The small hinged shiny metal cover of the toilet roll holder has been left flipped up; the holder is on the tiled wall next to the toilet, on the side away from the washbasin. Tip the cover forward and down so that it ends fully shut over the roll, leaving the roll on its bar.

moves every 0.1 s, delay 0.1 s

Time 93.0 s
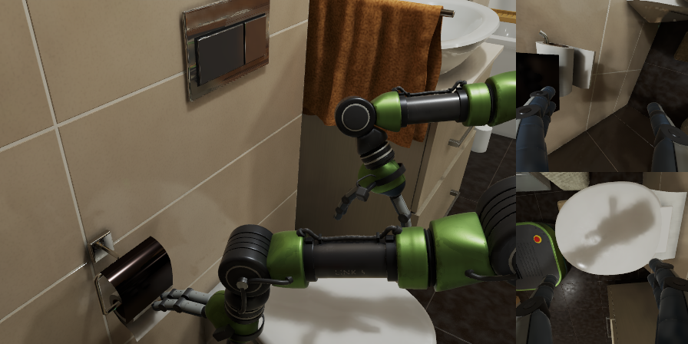C533 R563646433500600500418500557126t500425646i512574647m488574647e632568435 L477659375436571529564570469126t500575645i512426647m488426646e583581349

L534449478
L529446481
L523448484
L517458489
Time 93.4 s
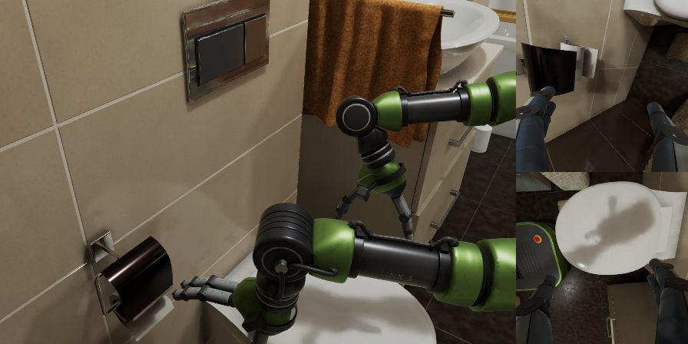C533 R563646432500600500418500557126t500425646i512574647m488574647e632567435 L489642366436571529564570469126t500575645i512426647m488426646e598591345

L510473494
hold
hold
hold
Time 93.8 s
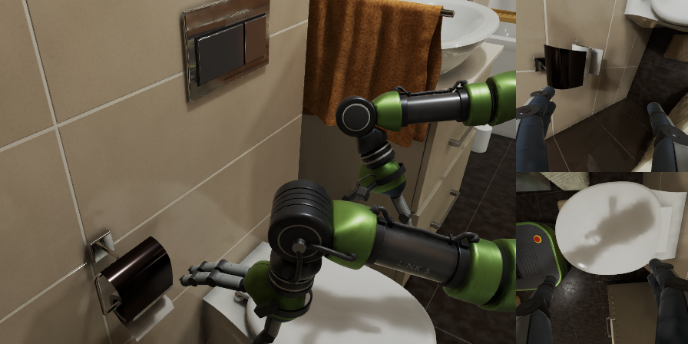C533 R563646433500600500418500557126t500425646i512574647m488574647e632567436 L492633364436571529564570469126t500575645i512426647m488426646e602593343

hold
hold
hold
hold
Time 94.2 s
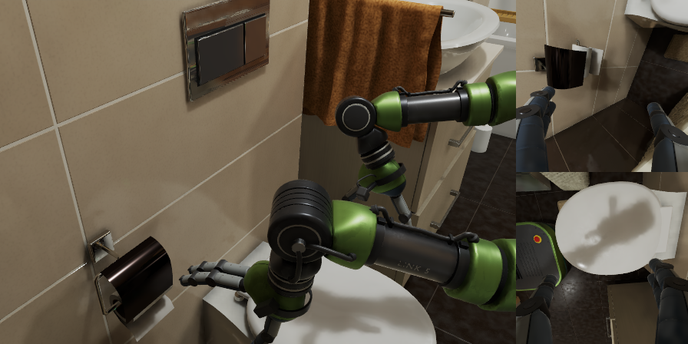C533 R563646433500600500418500557126t500425646i512574647m488574647e632567435 L492633364436571529564570469126t500575645i512426647m488426646e602593343

hold
L501499500
hold
hold
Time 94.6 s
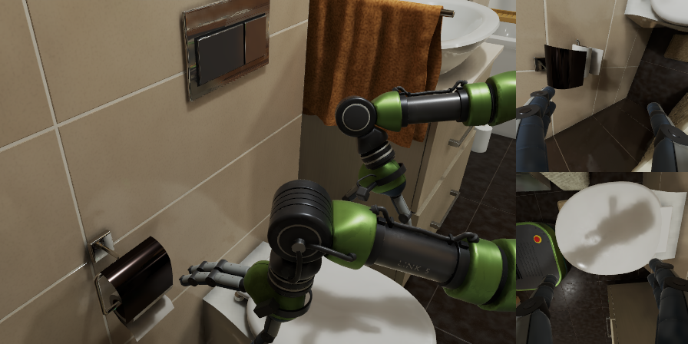C533 R563646433500600500418500557126t500425646i512574647m488574647e632567435 L492633364436571529564570469126t500575645i512426647m488426646e602593343

done
